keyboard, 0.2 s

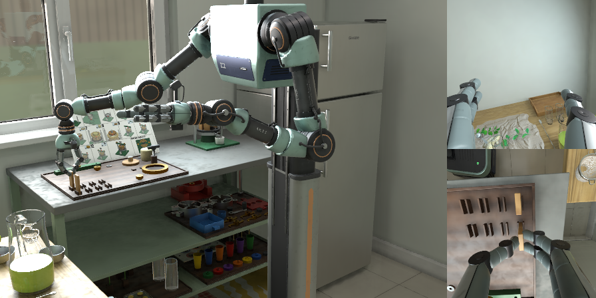R -583 565 1824, 0 100 0, -80 0 -60, 2, tips 0 -11 145, 12 9 147, -12 9 146. L -226 231 1203, -89 -9 -44, -45 18 88, 126, tips 0 75 145, 12 -74 147, -12 -74 147. Base. Camera 650, 0 26 97, 100 1 0

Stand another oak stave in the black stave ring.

R> d1 r13 x2
